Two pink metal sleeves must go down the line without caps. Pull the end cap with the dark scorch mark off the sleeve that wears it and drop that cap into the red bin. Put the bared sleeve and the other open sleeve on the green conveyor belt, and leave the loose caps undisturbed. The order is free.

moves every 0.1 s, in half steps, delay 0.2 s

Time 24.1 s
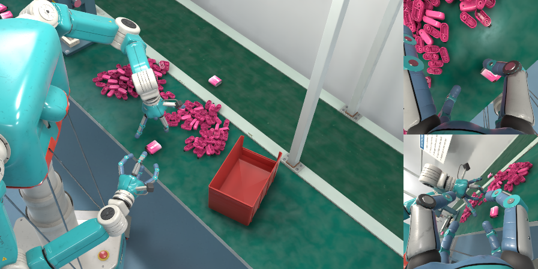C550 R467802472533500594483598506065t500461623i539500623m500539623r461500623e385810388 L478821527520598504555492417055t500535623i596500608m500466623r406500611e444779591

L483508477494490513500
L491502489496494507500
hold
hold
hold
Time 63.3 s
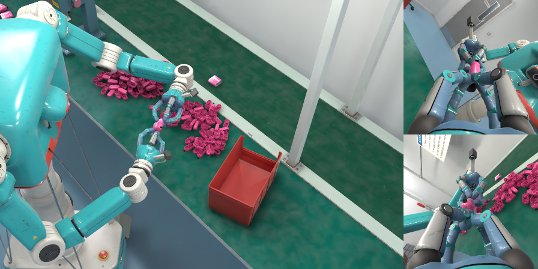C550 R476804502529496596485598508000t500498614i486500604m500512621r481500622e402813409 L482803514471502404515401493005t500506616i503500615m500488621r478500623e428798585

Lm489521485r540507464
Lm489521485r540507464
Lm489521485r540508464
Lm489521486r540508464
Lm488520486r540508464
Lm488520486r540508464
Lm488520486r540508464
Lm488520486r540508464
Lm488520486r540508464
Lm488520486r540508464
Lm488520486r540508464
Lm488520486r540508464
Lm488520486r540508464
Lm488520486r540508464
Lm488520486r540508464
Lm488520486r540508464
Lm488520486r540508464
Lm488520486r540508464
Lm488520486r540508464
Lm488520486r540508464
Lm488520486r540508464
Lm488520486r540508464
Lm488520486r540508464
Lm488520486r540508464
Lm488520486r540508464
Lm488520486r540508464
Lm488520486r540508464
Lm488520486r540508464
Lm488520486r540508464
Lm488520486r540508464
Lm488520486r540508464
Lm488520486r540508464
Lm488520486r540508464
Lm488520486r540508464
Lm488520486r540508464
Lm488520486r540508464
Lm488520486r540508464
Lm488520486r540508464
Lm488520486r540508464
Lm488520486r540508464
Lm488520486r540508464
Lm488520486r540508464
Lm488520486r540508464
Lm488520486r540508464
Lm488520486r540508464
Lm488520486r540508464
Lm488520486r540508464
Lm488520486r540508464
Lm488520486r540508464
Lm488520486r540508464
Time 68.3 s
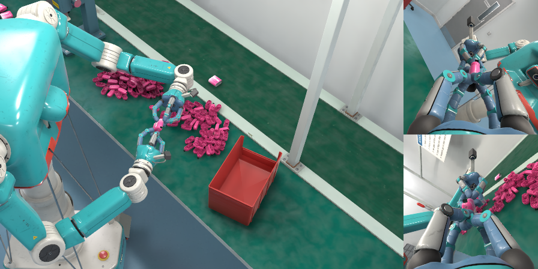C550 R476804502529496596485598508000t500498614i486500604m500512621r481500622e402813409 L482803514471502404515401493005t500506616i503500615m500488621r478500623e428798585

Lm488520486r540508464
Lm488520486r540508464
Lm488520486r540508464
Lm488520486r540508464
Lm488520486r540508464
Lm488520486r540508464
Lm488520486r540508464
Lm488520486r540508464
Lm488520486r540508464
Lm488520486r540508464
Lm488520486r540508464
Lm488520486r540508464
Lm488520486r540508464
Lm488520486r540508464
Lm488520486r540508464
Lm488520486r540508464
Lm488520486r540508464
Lm488520486r540508464
Lm488520486r540508464
Lm488520486r540508464
Lm488520486r540508464
Lm488520486r540508464
Lm488520486r540508464
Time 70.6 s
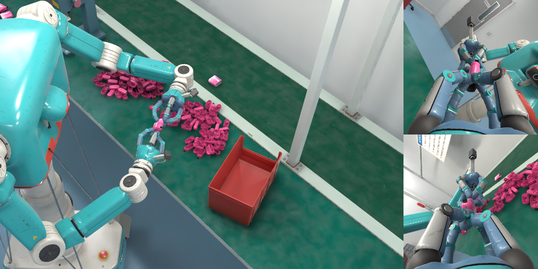C550 R476804502529496596485598508000t500498614i486500604m500512621r481500622e402813409 L482803514471502404515401493005t500506616i503500615m500488621r478500623e428798585

Lm488520486r540508464
Lm488520486r540508464
Lm488520486r540508464
Lm488520486r540508464
Lm488520486r540508464
Lm488520486r540508464
Lm488520486r540508464
Lm488520486r540508464
R504498493 Lm488520486r540508464
R505498497 Lm488520486r540508464
R505498497 Lm488520486r540508464
R503498497 Lm488520486r540508464
Lm488520486r540508464
Lm488520486r540508464
